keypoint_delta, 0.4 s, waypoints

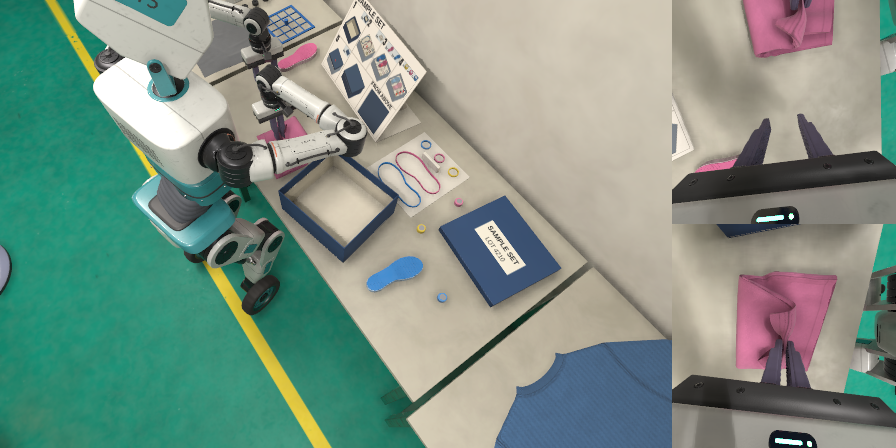R -178 1170 902, 0 100 0, -87 0 -49, 8. L -225 1137 1097, 0 100 0, -87 0 -49, 51. Base. Camera 1214, 1 90 43, 100 -1 0

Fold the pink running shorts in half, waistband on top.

R499514500495500497503500502 B500500500
